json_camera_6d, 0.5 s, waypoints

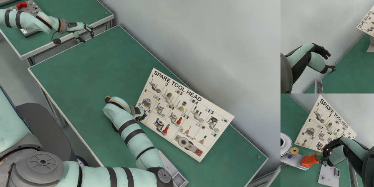R -19 111 966, -9 55 83, 89 -33 32, 26, tips 13 19 105, 21 57 106, 5 58 105. L -247 -260 1055, 34 42 84, -83 56 6, 34, tips 13 -16 105, 20 -62 106, 5 -62 105. Base. Camera 1080, 10 -55 -83
{"right": {"position": [-0.019, 0.111, 0.966], "rotation": [-0.455, -0.763, 0.459, 0.885, -0.334, 0.323], "gripper": 0.026, "thumb": [0.013, 0.019, 0.105], "index": [0.021, 0.057, 0.106], "middle": [0.005, 0.058, 0.105]}, "left": {"position": [-0.247, -0.260, 1.055], "rotation": [0.446, 0.713, -0.541, -0.826, 0.561, 0.058], "gripper": 0.034, "thumb": [0.013, -0.016, 0.105], "index": [0.020, -0.062, 0.106], "middle": [0.005, -0.062, 0.105]}, "base": [0.000, 0.000, 0.000]}

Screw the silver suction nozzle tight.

{"right": {"position": [-0.020, 0.113, 0.967], "rotation": [-0.992, -0.118, -0.036, 0.077, -0.823, 0.563], "gripper": 0.030, "thumb": [0.013, 0.018, 0.105], "index": [0.021, 0.061, 0.105], "middle": [0.005, 0.060, 0.105]}, "left": {"position": [-0.246, -0.259, 1.054], "rotation": [0.446, 0.713, -0.540, -0.826, 0.560, 0.057], "gripper": 0.034, "thumb": [0.013, -0.016, 0.105], "index": [0.020, -0.062, 0.106], "middle": [0.005, -0.062, 0.105]}, "base": [0.000, 0.000, 0.000]}
